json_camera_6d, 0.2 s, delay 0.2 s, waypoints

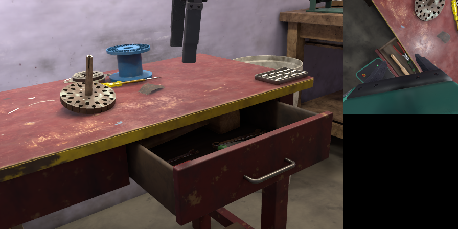R 21 -128 725, -6 90 43, -21 -44 88, 94. Camera 1049, -6 -94 -34
{"arm": {"position": [0.021, -0.128, 0.725], "rotation": [-0.977, 0.036, -0.212, -0.206, -0.437, 0.876], "gripper": 0.094}}

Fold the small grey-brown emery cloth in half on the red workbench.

{"arm": {"position": [-0.011, -0.143, 0.832], "rotation": [-0.980, -0.186, 0.072, 0.156, -0.492, 0.857], "gripper": 0.087}}
